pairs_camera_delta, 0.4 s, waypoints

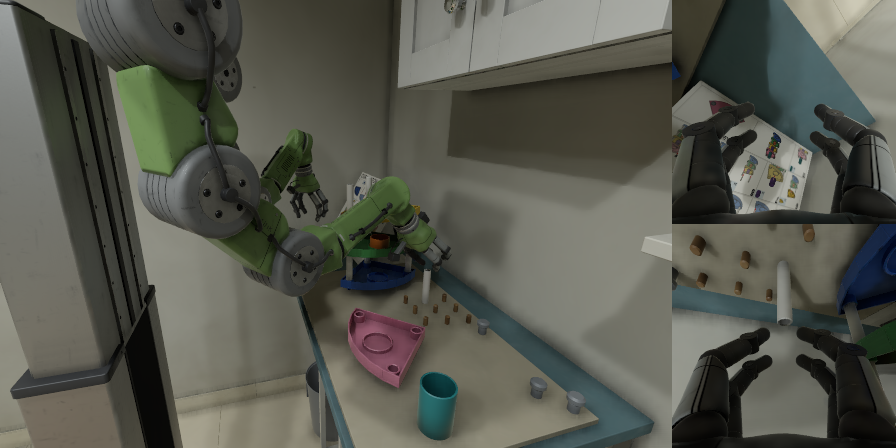R 251 90 862, 55 59 59, -57 -24 78, 29, tips 18 -23 146, 18 22 147, -18 22 147, -18 -23 146. L -89 -35 1171, 12 88 45, -84 -16 53, 66, tips 18 41 147, 18 -41 147, -18 -41 147, -18 41 147. Base. Camera 478, 0 -96 -29

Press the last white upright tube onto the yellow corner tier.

R: position x=-4 y=+21 z=+5 rotation rx=+0.0 ry=+0.0 rz=+0.1 grip=-6 thumb thumb_x=+0 thumb_y=+5 thumb_z=+0 index index_x=+0 index_y=-4 index_z=+0 middle middle_x=+0 middle_y=-4 middle_z=+0 ring ring_x=+0 ring_y=+5 ring_z=+0 | L: position x=+0 y=+0 z=+0 thumb thumb_x=+0 thumb_y=+0 thumb_z=+0 index index_x=+0 index_y=+0 index_z=+0 middle middle_x=+0 middle_y=+0 middle_z=+0 ring ring_x=+0 ring_y=+0 ring_z=+0 | base forward=+0 left=+0 turn_left=+0.0
